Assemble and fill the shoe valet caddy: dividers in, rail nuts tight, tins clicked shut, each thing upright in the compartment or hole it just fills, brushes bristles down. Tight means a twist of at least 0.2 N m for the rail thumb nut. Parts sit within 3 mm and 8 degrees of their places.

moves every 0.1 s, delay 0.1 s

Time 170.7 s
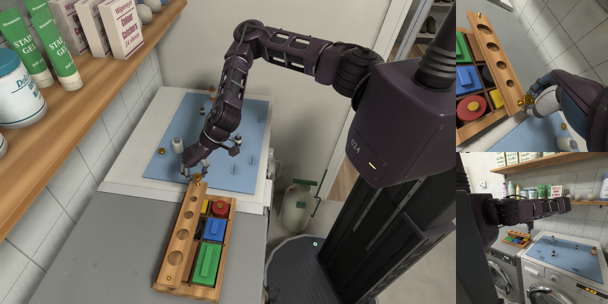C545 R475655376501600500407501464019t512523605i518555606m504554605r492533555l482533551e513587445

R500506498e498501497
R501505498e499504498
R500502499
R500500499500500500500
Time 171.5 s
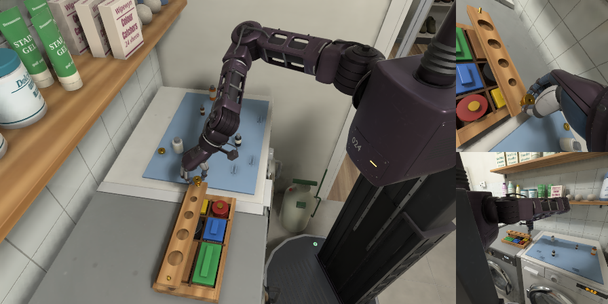C545 R474658376502600501407502464019t512523605i518555606m504554605r492533555l482533551e512587444

R502500502
R501500502
R499500500
R498501499
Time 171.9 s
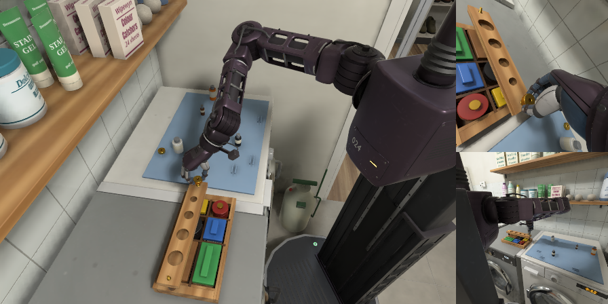C545 R475658376502600500407502464018t512524605i518555606m504554605r492533555l482533551e513587444

R500502499
R501502499
R502501499
hold
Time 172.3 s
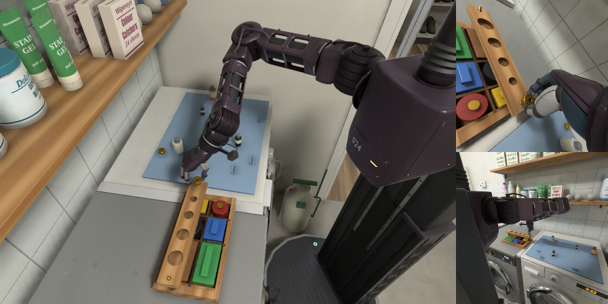C545 R474659376502600500407502464018t512524605i518555606m504554605r492533555l482533551e512587444

hold
hold
R501502499501500500500
R501504499502500500500
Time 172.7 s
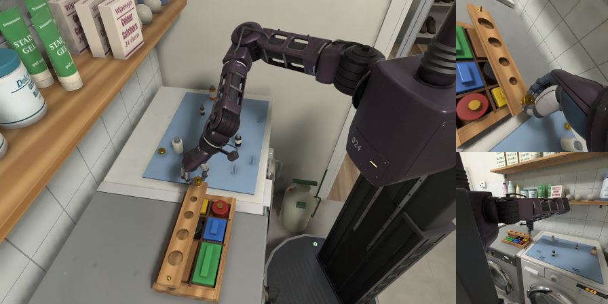C545 R475659376502600501407502464018t512524605i518555606m504554605r492533555l482533551e512588444

R501504499
R501503499501501501500
R501502499500508501500
R501502499501517500500
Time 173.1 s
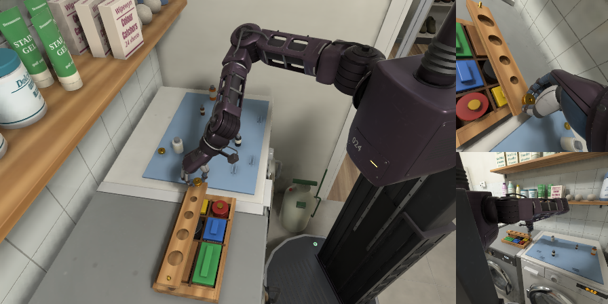C545 R475660376501600502406502466018t512524605i518555605m504554605r492533555l482533551e512588443

R501503499501534500500e487507480
R501503499501548500500e478500463
R502503497501553500500e470476445
R501502498502552501500t501502500m500499500
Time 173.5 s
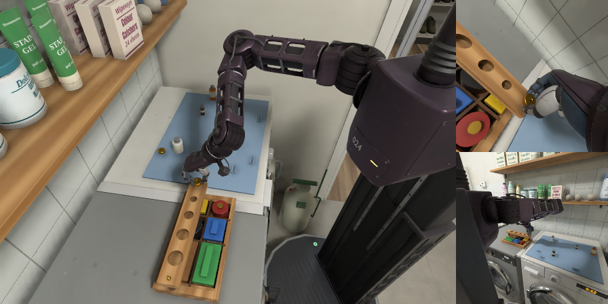C545 R475660375502600502400502507018t511524605i518555605m504554605r492533555l482533551e506589435

R500501500503537502500t503502500m500498500e482464446
R501501500502518501500t504504499m500496499
Rt505507498i499493498m500496499
Rt506510496m500495498
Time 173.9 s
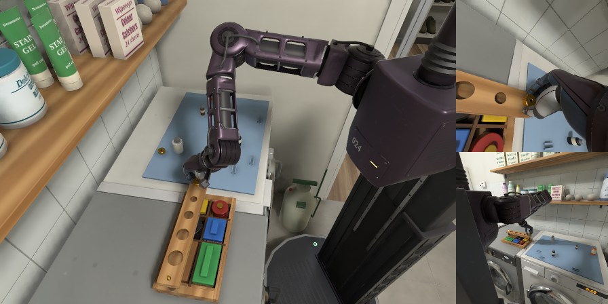C545 R474660375502600502417500556019t510522605i518553605m503554606r492533555l482533551e498577415

Rt505511497i500494499
Rt501505499i500497499m500499499
R502500498500501500500t498499501i500499500m500501501e499496494
R497498498499499501500t498497501i500502500m500503501e500493497
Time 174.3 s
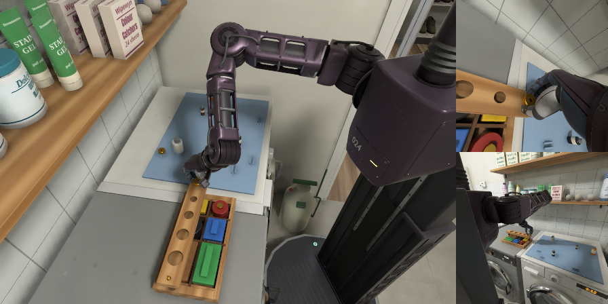C545 R475660375502600503417500556019t513522604i518555605m503553605r492533555l482533551e498577415

R490496498498494502500t498495500i500503500m500505500
R486496499498491502500t500491499i500510499m500512499
R486497501499491501500t502493499i501508500m501509500
R488498501500492500500t504499499i502505500m502506500
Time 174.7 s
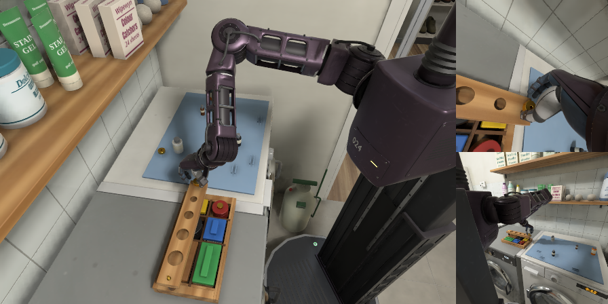C545 R471660375500600501413500549039t509510605i518561605m503562605r492533555l482533551e499575416

R490498502500492500500m502501500
R492498504500492500500t501506500i501501500
R494498506500492501500t500508500
R497499508500492501500t498511500
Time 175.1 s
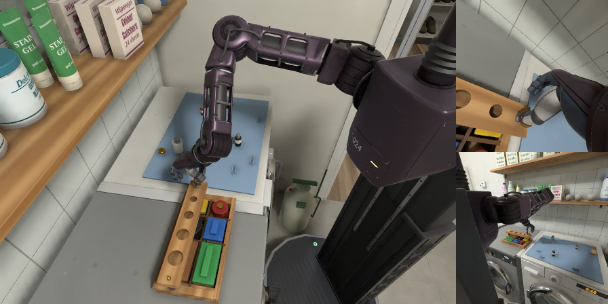C545 R467659376500600500408500539047t517505604i519564605m505565605r492533555l482533551e500574419

R500499508500492500500t495512499
R503499508500492500500t492511499e506503517
R505500509501491500500t488510499e506505517
R508500509501491500500t486506499e506505517
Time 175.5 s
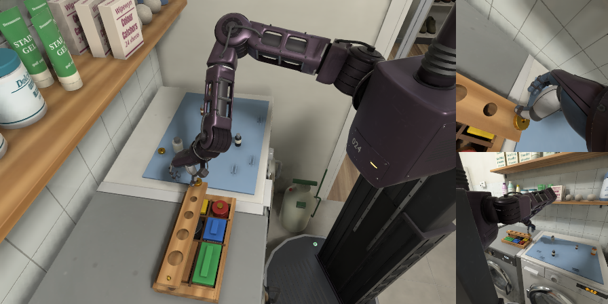C545 R466659377499600500404499529035t524518603i520565605m505565605r492533555l482533551e501574423

R510500506500491500500t485499500e506507515
R511501501500491500500t489494501e506508515
R509500496500491500500t498493501e504505509
R508499493500492500500t503494501e503504507
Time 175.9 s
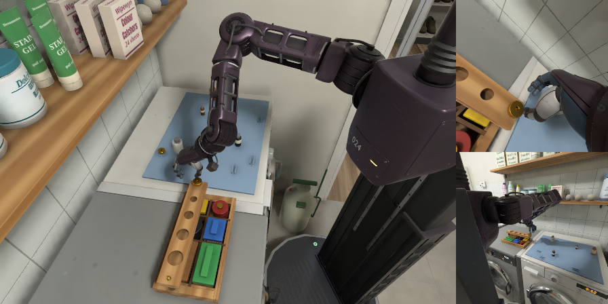C545 R469659380499600500401499516033t507520603i520565605m505565605r492533555l482533551e504577430

R507499492500492500500t505495501e503506507
R506500490500492500500t506496501e501506503
R504500487500492500500t507496501e500507501
R501500486500492500500t508498501e499504499
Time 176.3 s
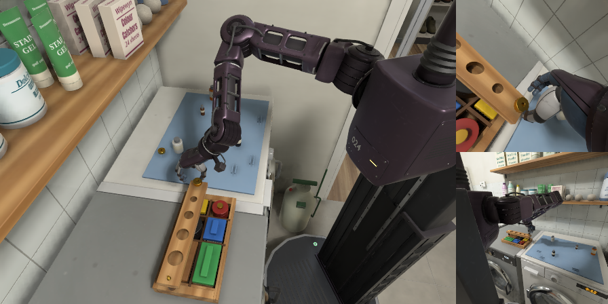C545 R471659377500600501400500505039t508514604i520565605m505565605r492533555l482533551e505579432

R497499487500492500500t508500500e500505501
R494498490500492500500t506503500e500504500
R493500494500492500500t503504500e501504502
R492499496499492500500t500504500e502503504
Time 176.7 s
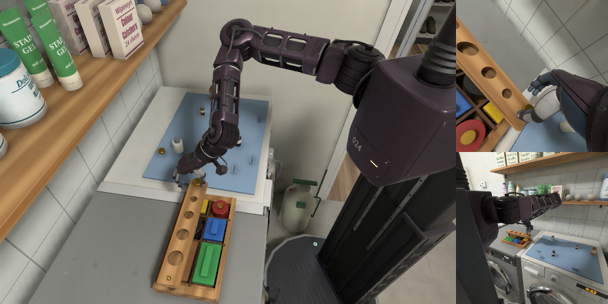C545 R470659372500600501400500493041t517511605i520565605m505565605r492533555l482533551e504581431

R493500498499492500500t499504500e503504506
R493499500500492501500t497504500e503502506
R493500502500492501500t495504500e503502505
R495501504500492500500t494504499e504502507
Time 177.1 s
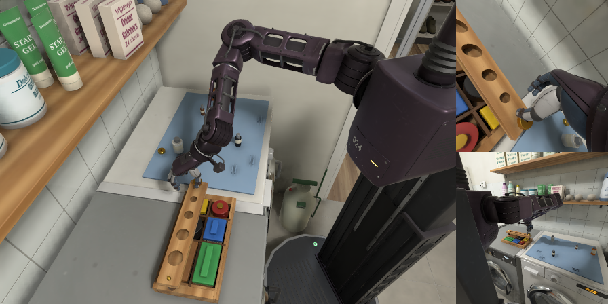C545 R467659372500600500401500483040t519512605i520565605m505565605r492533555l482533551e505582433

R497501507500492500500t492504499e506503511
R500501509500491500500t490502499e508503514
R503500509500491500500t489498500e508503513
R507500507500492500500t491495500e507502512
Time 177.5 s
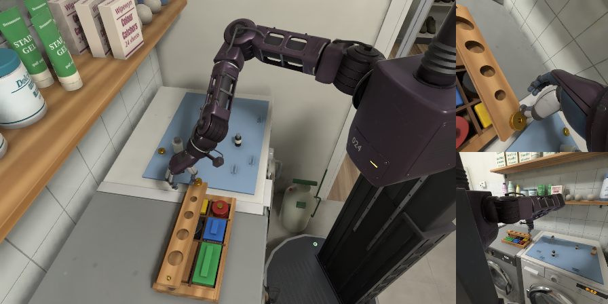C545 R465659373499600500404499471032t517521603i520565605m505565605r492533555l482533551e507583436

R510500505500492500500t494492501e507501511
R512500502500492500500t497491501
R513500500500492500500t500490501
R511500497500492500500t502493501
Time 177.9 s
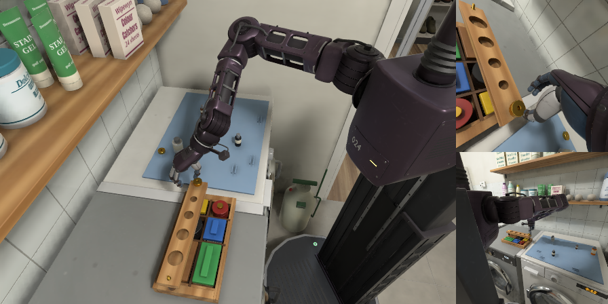C545 R468659376499600500409499459037t507516604i520565605m505565605r492533555l482533551e510583441

R509500495500491500500t504495501
R507500493501492500500t504499500
R506500491500492500500t504503500
R505500489500492500500t504504500e498502498
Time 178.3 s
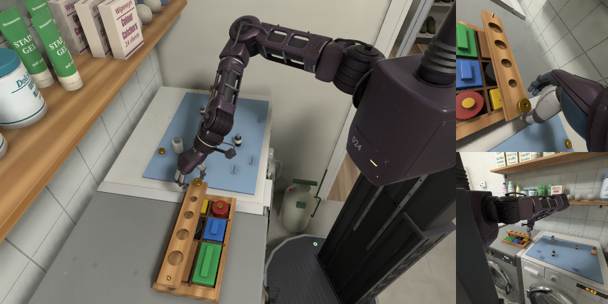C545 R472659374499600500414500449043t509509604i520565605m505565605r492533555l482533551e511583442

R502499488500492500500t504505500e497503497
R499499488500492500500t503506500e497501495
R496499488500492500500t503508500e495499494
R494499491500492500500e496499495
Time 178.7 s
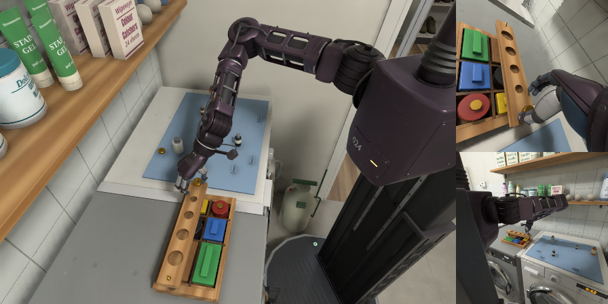C545 R472659370499600500421500439044t514509605i520565605m505565605r492533555l482533551e510583440

R493499494500492500500t500510499e497499497
R492499497500492500500e498498498
R492499500500492500500t497507499
R493500503500492500500t495504499
